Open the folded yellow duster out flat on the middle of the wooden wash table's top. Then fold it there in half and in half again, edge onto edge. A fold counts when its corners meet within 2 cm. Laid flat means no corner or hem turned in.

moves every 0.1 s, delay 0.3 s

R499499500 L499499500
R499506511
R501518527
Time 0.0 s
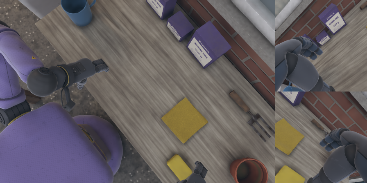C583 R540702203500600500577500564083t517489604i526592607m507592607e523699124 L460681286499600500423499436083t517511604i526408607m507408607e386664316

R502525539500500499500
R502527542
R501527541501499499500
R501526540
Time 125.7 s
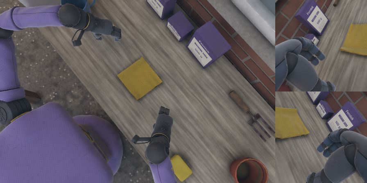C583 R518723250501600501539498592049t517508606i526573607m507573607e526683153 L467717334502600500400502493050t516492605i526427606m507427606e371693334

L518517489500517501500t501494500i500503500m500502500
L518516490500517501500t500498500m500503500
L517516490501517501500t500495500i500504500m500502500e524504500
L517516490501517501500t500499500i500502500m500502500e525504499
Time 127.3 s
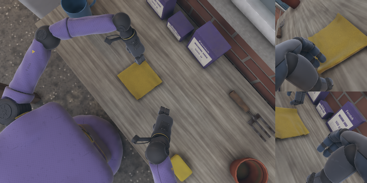C583 R518723250501600501539498592049t517508606i526573607m507573607e526682153 L494747323492599509436488576035t517484605i526434606m507434606e412707328

L499508499e503504499
L499506499
L499504500
hold
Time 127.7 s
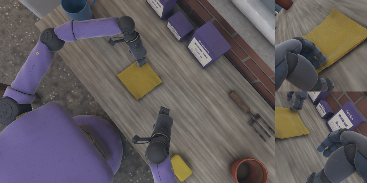C583 R518723250501600502539498592049t517508606i526573607m507573607e526682153 L494751323493599509437488577036t517485605i526434607m507434607e414708327

hold
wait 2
L497499500
L497500501
L497500502
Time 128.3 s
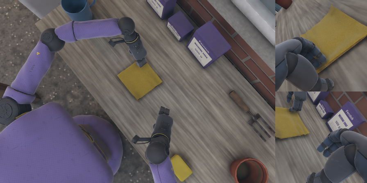C583 R518723250501600501539498592049t517508606i526573607m507573607e526682153 L494753323493599509437488577036t517485605i526434607m507434607e414709327

L497499502
L496498502
L496499502
L497499502
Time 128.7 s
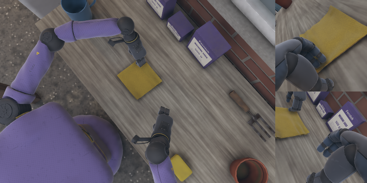C583 R518723250501600501539498592049t517508606i526573607m507573607e526682153 L494753324493599509437488577036t517485605i526434607m507434607e413709328

L497499502
hold
L498498500
hold
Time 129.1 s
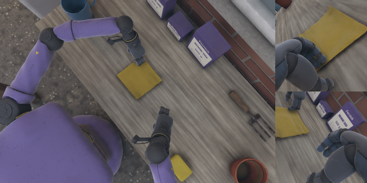C583 R518723250501600501539498592049t517508606i526573607m507573607e526682153 L493753325493599509437488577036t517485605i526434607m507434607e412709328

hold
R499505521500506500500i500499500
R498512544499512501500t500504500i500497500m500498500 L498499500
R497516552498514501500t500502500i500498500
R498516549498514501500t500504500i500497500 L498499501
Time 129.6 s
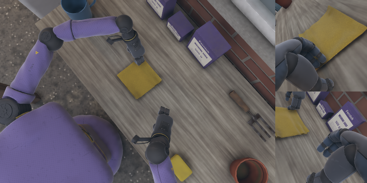C583 R518723250501600502540498592049t517508606i526573607m507573607e526682157 L492753325493599509437488577036t517485605i526434607m507434607e412709328

R498516544498513501500t500502500m500498500e486501556
R497516540498512501500t500504499i500496499
R497516536498511502500t500501500i500498500m500498500
R498518531498511502500t500504500i500496500m500498500
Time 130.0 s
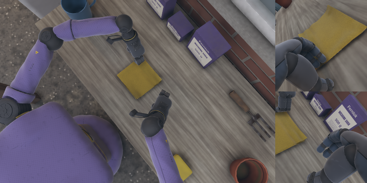C583 R518730272499600498558502582045t517510606i526570607m507570607e522681182 L492753326493599509437488577036t517485605i526434607m507434607e412710328

R498519528497510502500t500499500i500499500m500499500
R498519526497509503500t500505499i500496499m500498499
R498519520498507503500t499500500i500499500m500499500
R499519514498506503500t500505500i500496500m500498500
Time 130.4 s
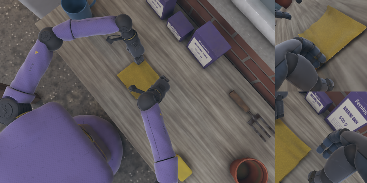C583 R517739288495600494570508571039t517514606i526568607m507568607e516685200 L492753326493599509437488577036t517485605i526434607m507434607e412710328

R500516507t500499500i500500501m500500501
R500513502t500499500e498508506
R500511500i500501500m500501500
R500508499
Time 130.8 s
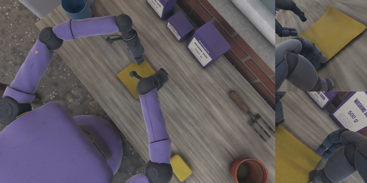C583 R516747296489599491577514563034t517516606i526565606m507565606e512692209 L492753326493599509437488577036t517485605i526434607m507434607e412710328

R501506499
R501504499
R500502499
hold
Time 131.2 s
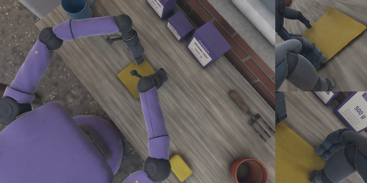C583 R517752297489599491577514563036t517515605i526566607m507566607e512693210 L492753326493599509437488577036t517485605i526434607m507434607e411710328

hold
hold
hold
R500500498
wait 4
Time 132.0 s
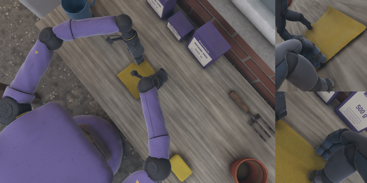C583 R517753297490599492577513563036t517514605i526566607m507566607e512694210 L492753326493599509437488577036t517485605i526434607m507434607e412710328

hold
hold
hold
hold
hold
hold
hold
Ri500501500m500501500
hold
hold
hold
hold
hold
hold
Ri500501501m500501501
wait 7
Ri500501500m500501500
R500499498 L499498499
R500494499 L499493499
R501488499 L499488499
R500483499i500500499m500500499 L499485498
R500482498 L499484498t500501500
R500480494500499500500 L497482500500497500500
